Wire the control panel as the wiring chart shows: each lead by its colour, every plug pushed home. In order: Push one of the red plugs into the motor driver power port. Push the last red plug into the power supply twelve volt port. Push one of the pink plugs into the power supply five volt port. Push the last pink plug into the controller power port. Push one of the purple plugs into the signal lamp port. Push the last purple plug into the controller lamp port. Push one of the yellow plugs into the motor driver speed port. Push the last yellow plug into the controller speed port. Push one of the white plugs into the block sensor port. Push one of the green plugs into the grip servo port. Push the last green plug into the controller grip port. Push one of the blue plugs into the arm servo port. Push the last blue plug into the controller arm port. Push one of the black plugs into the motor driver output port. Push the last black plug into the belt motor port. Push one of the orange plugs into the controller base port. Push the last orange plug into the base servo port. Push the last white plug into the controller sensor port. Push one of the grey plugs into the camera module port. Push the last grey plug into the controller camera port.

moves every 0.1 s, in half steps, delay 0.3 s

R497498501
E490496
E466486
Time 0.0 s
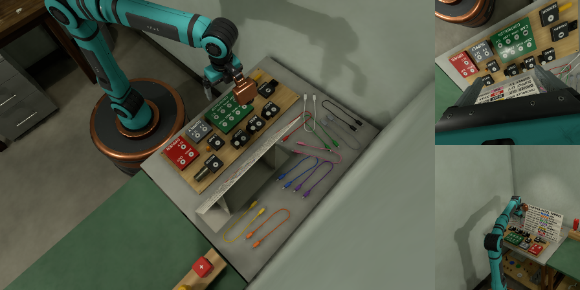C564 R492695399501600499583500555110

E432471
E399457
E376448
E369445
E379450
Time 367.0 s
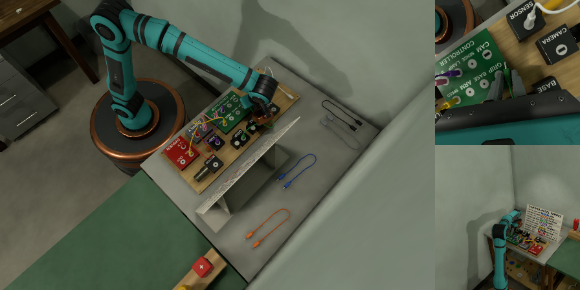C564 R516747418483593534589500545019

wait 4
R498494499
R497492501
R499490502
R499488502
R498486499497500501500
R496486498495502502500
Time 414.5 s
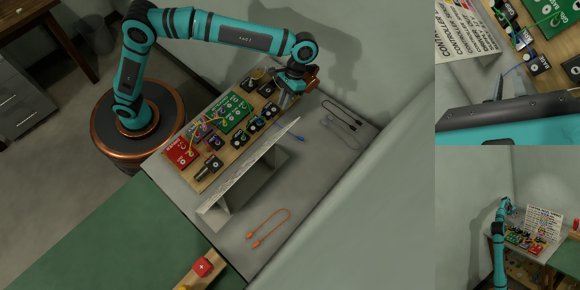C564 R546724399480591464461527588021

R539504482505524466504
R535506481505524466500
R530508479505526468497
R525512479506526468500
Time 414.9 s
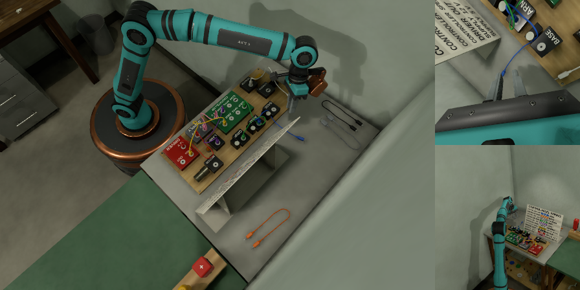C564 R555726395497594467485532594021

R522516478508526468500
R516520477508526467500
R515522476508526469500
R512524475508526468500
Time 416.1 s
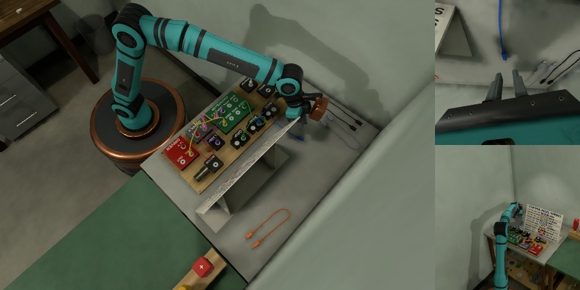C564 R568737383537589473545508589022

R501516495
R499518498
R497516499
R497514499
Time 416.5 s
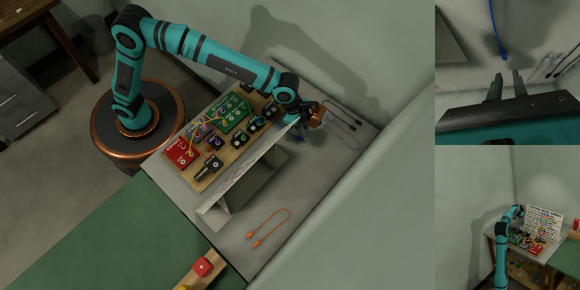C564 R569742380543586473553500585022

R497510499
R498506501
R498502501
hold
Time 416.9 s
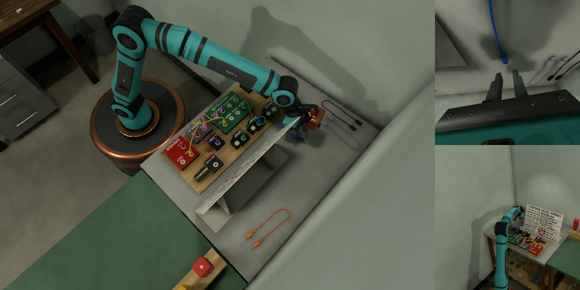C564 R569745379543586473553500585022

hold
hold
R497502502
R497508502
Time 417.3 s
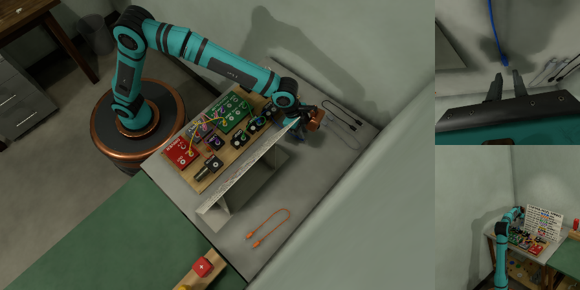C564 R570747379543586473553500585022

R496518500502498499500
R496526500502496499500
R494530501
R494526501500496500500
R497518502
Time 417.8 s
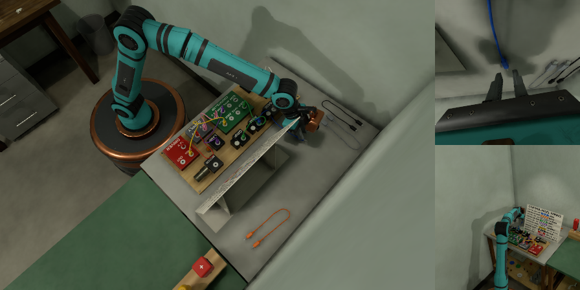C564 R569749379544586474552499585022

R497514499
R498510501
hold
R498500501
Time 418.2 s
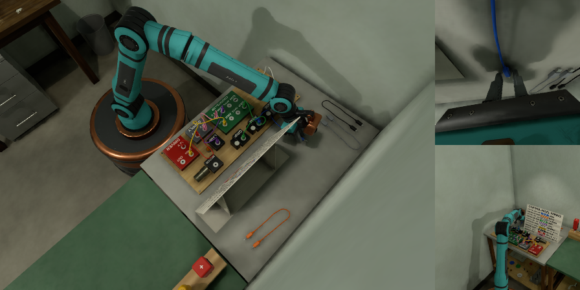C564 R569754379544586475550499586022

hold
R498498501499500498478
hold
hold
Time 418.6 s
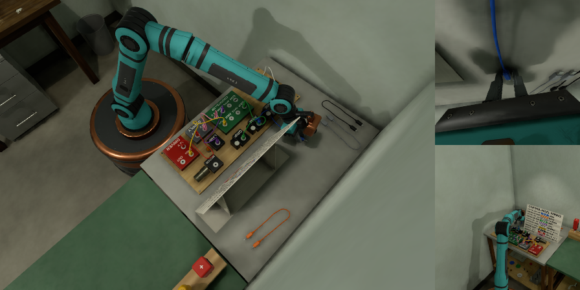C564 R569756380544586475550499586022

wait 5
R498492501
R497486502
R498478504
R497470506
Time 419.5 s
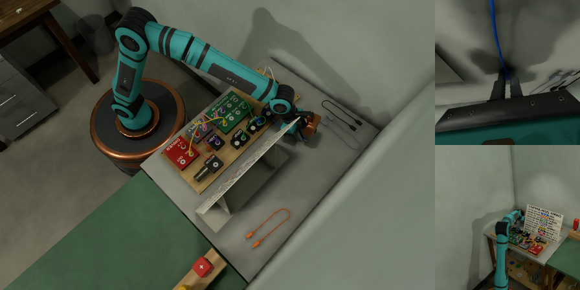C564 R569756380545586475550499586011

R501460509
R502450511500502500500
R505442509500506500500
R510438508500510500500
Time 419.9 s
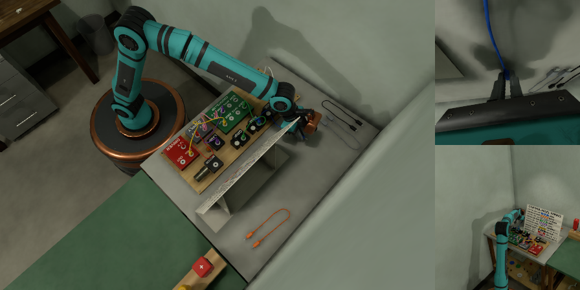C564 R569752380545586475550499586011

R513436506500512500500
R515434505500512500500
R514442500500514500500
R515454494500514500500
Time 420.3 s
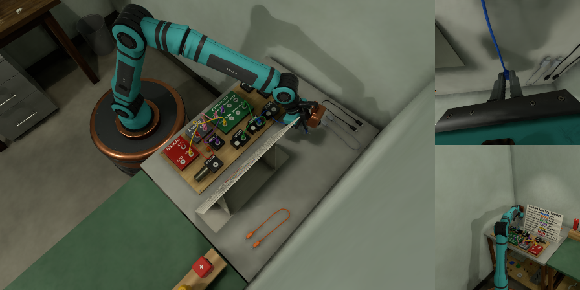C564 R570744382544586473553499585011

R520476486500518500500
R519494478500520500500
R516514472500520500500
R514526470499518498500
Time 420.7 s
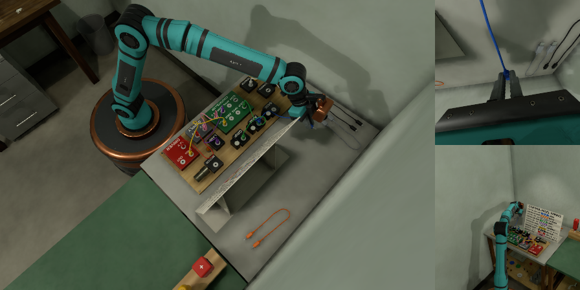C564 R574733382541586469561499579011

R510540472499514499500
R508544476499512499500
R504548479500510500500
R502550480500508500500
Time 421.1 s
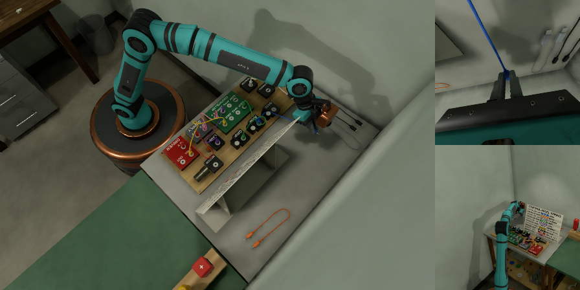C564 R577737377537586465570499571011

R501548484499506499500
R499542489499504499500
R501536493
R500530494500502500500
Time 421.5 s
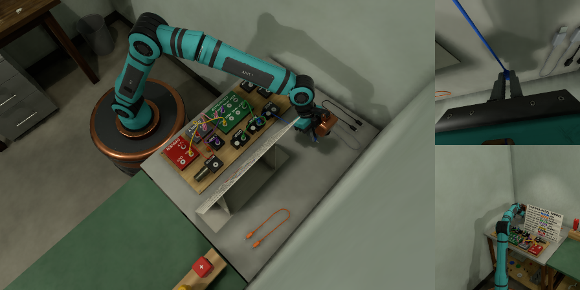C564 R578745373534586463574499567011

R500526497
R500520497
R498514499498500499500
R497506500
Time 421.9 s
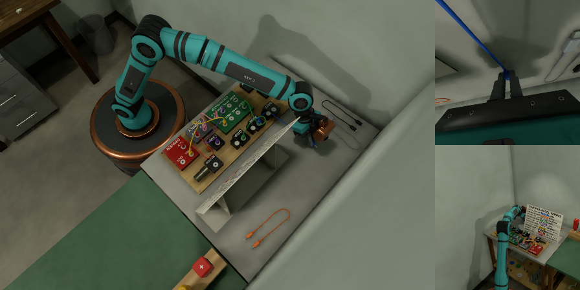C564 R578753372533586462576499565011

hold
hold
hold
hold
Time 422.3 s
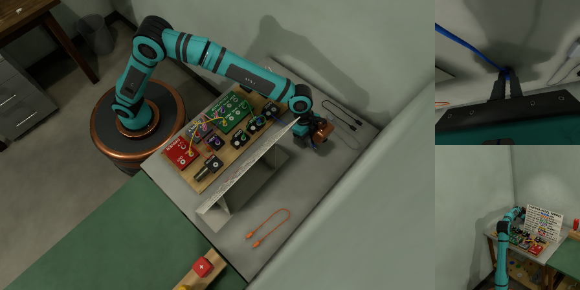C564 R578756372534586461576499565011

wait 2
R499498502500500500514
R499498502500500500506
hold
R497496500
hold
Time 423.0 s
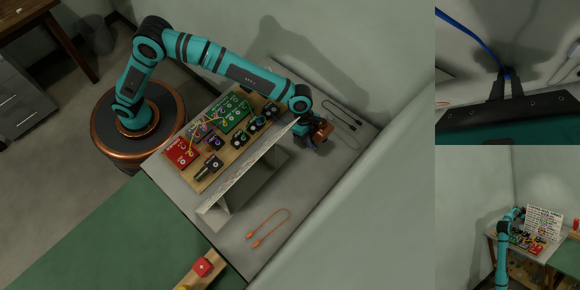C564 R578756372534586462576499565014

R497494500497500497500
R496494502494498495500
R496494502489498491500
R496494502486500488500
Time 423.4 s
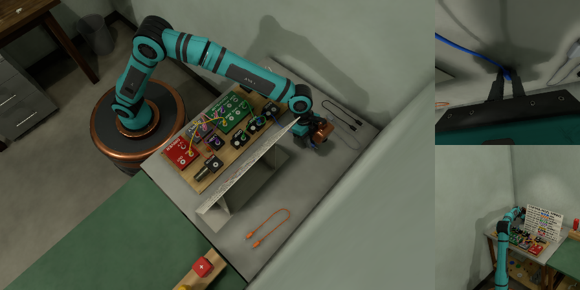C564 R578756372534586461576500565017

R496496502482500484500
R497496503480500483500
R497494503479500482500
R497494503479500482500
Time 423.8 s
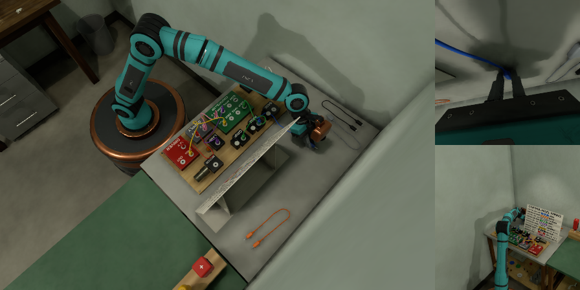C564 R578755372539581456576500566017

R496494502482500484500
R496496502485500487500
R497496503489500491500
R497496503492500493500
